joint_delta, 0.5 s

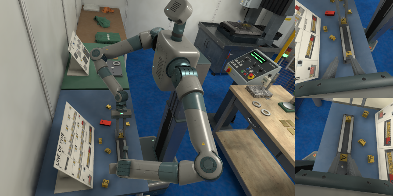R joints 70 6 -119 114 -141 49 41, 353 154 902, 3 46 -89, 100 -5 0, 29. L joints 2 75 -30 108 -83 61 -80, 393 410 940, -3 -50 -87, -100 5 0, 46. Torso joints 903. Camera 512 930 1910, -27 -72 -64, -96 24 14

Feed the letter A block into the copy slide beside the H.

R481498496476489490491488
